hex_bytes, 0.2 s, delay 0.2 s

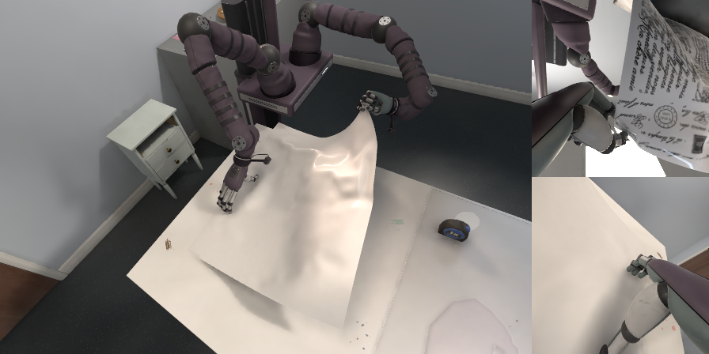R -204 860 525, -2 100 -1, -56 -2 -83, 114, tips 15 -48 120, 21 133 123, 4 134 123, -12 134 119, -31 134 100. L 249 620 680, -48 -55 -68, 83 -4 -56, 0, tips 8 -35 139, 16 -45 142, 7 -38 65, -9 -36 58, -23 -35 52. Camera 1754, -11 81 57, 99 13 0

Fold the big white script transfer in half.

8AE80480480081781500080080080080080080080080080080080080080080080080E7D87E086E8018B0FFF800800800800800800800800800800800800800800800
